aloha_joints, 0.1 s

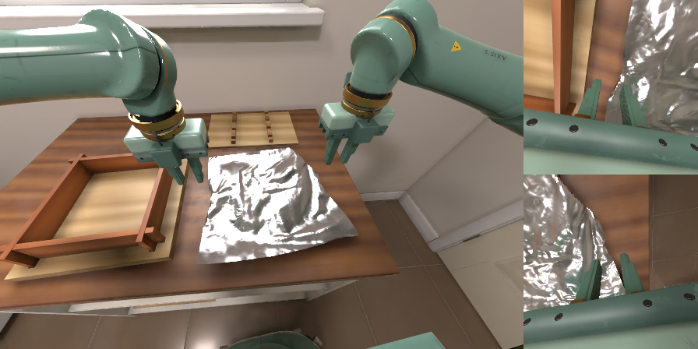R joints 112 53 -76 118 -128 129 23, 494 -227 98, 0 0 -100, -4 -100 0, 28. L joints 128 30 -97 111 138 -105 110, 496 94 95, 0 0 -100, -4 -100 0, 28. Torso joints 130. Base. Head -10 50. Camera 246 -13 374, 63 -11 -77, -17 -99 0
[2.241, 0.523, -1.688, 1.936, 2.415, -1.830, 1.923, 0.26, 1.950, 0.918, -1.326, 2.061, -2.238, 2.250, 0.394, 0.25, 0.130, 0.000, 0.000, 0.000, -0.173, 0.873]

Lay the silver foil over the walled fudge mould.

[2.219, 0.484, -1.692, 1.913, 2.388, -1.813, 1.929, 0.26, 1.917, 0.908, -1.328, 2.070, -2.250, 2.227, 0.423, 0.25, 0.130, 0.000, 0.000, 0.000, -0.170, 0.873]
